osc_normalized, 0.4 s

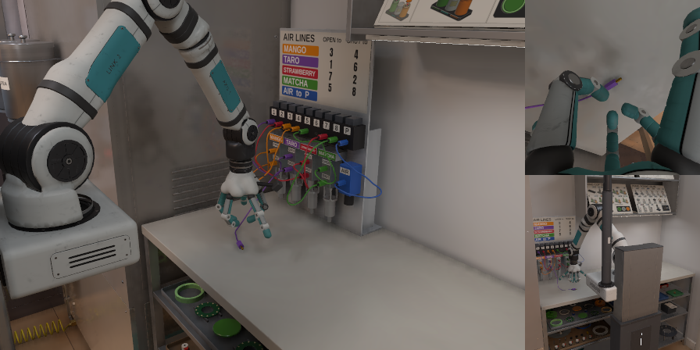R 539 155 72, 0 0 -100, -95 31 0, 27, tips 0 -22 132, 113 -36 129, 12 18 132, -13 17 132, -113 -37 129. Base. Camera -81 -813 594, 55 77 -32, 81 -58 0

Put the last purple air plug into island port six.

[0.001, 0.012, -0.002, -0.004, 0.000, 0.000, 0.65, 0.000, 0.000, 0.000, 0.000, 0.000, 0.000, 0.000, 0.000, 0.000, 0.000, 0.000, 0.000, 0.000, 0.000, 0.000, 0.000, 0.011, 0.000]
